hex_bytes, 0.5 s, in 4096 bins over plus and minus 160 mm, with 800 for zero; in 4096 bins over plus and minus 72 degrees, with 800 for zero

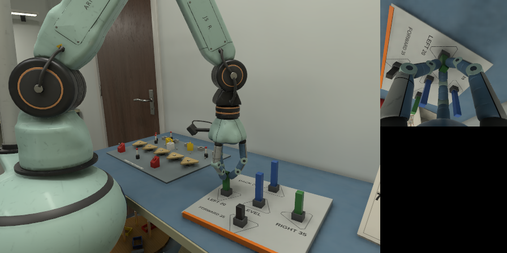R 84 273 602, -3 100 0, 65 2 76, 11, tips 0 -14 145, 13 5 147, -12 6 147. Base. Camera 348, -1 23 97, 100 4 0

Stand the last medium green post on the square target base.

800800800800800800BDB80075D80B9158748266F487682B800800800
